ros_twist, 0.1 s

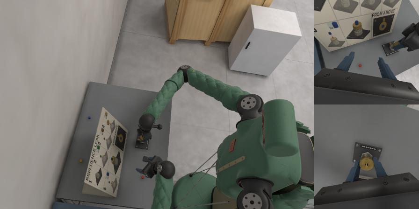R 600 -133 931, 0 0 -100, -50 87 0, 39. L 572 72 1035, 52 -28 -81, -48 -88 0, 70. Camera 603 524 2388, -3 -53 -85, -98 -16 13

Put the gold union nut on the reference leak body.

right_twist: {linear: {x: 0.001, y: -0.002, z: -0.017}, angular: {x: 0.00, y: 0.00, z: 0.00}}
right_gripper: {position: 0.029}
left_twist: {linear: {x: 0.000, y: 0.000, z: 0.000}, angular: {x: 0.00, y: 0.00, z: 0.00}}
left_gripper: {position: 0.070}
